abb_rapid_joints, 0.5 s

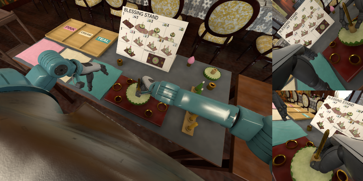R joints 67 2 -98 91 -150 48 -95, 375 190 101, -19 37 -91, 87 50 2, 17, tips 15 34 124, 21 67 125, 4 66 125. L joints -32 34 33 143 42 -75 10, 295 379 144, 0 0 -100, -100 0 0, 96, tips 15 12 123, 21 -106 124, 4 -106 125. Torso joints 364. Base. Head 32 58. Camera 108 37 605, 44 28 -85, 54 -84 0
T_ROB_R: MoveAbsJ [67.1,1.8,-97.7,90.6,-150.0,48.2,-94.8], vmax, fine, tool0;
T_ROB_R: g_MoveTo 17.5;
T_ROB_R: Set_thumb [15.3,34.3,124.0];
T_ROB_R: Set_index [21.2,67.1,124.9];
T_ROB_R: Set_middle [3.6,66.5,124.9];
T_ROB_L: MoveAbsJ [-31.7,33.5,32.6,142.5,42.1,-75.3,9.8], vmax, fine, tool0;
T_ROB_L: g_MoveTo 96.0;
T_ROB_L: Set_thumb [15.1,11.9,123.1];
T_ROB_L: Set_index [21.2,-105.6,124.3];
T_ROB_L: Set_middle [4.1,-106.2,125.3];
Set_torso [363.5];
Set_base [0.0,0.0,0.0];
Set_head [32.5,58.3];

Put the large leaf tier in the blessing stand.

T_ROB_R: MoveAbsJ [65.8,1.5,-98.4,88.8,-151.3,46.6,-94.8], vmax, fine, tool0;
T_ROB_R: g_MoveTo 2.8;
T_ROB_R: Set_thumb [17.5,54.1,117.0];
T_ROB_R: Set_index [20.3,53.8,121.0];
T_ROB_R: Set_middle [4.1,58.6,121.8];
